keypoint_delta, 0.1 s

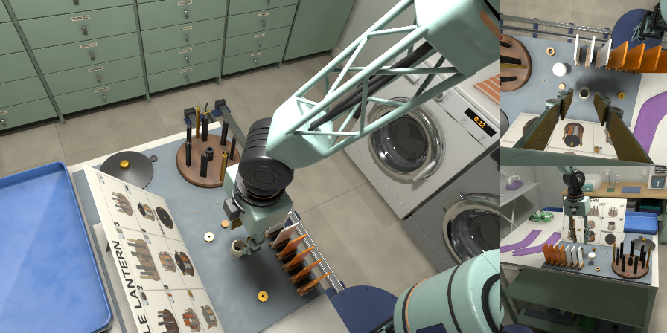R 94 741 312, 1 100 2, 48 2 -88, 56. Camera 1686, 12 82 56, 99 -15 0

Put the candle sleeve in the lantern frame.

R499517499498501494498499494
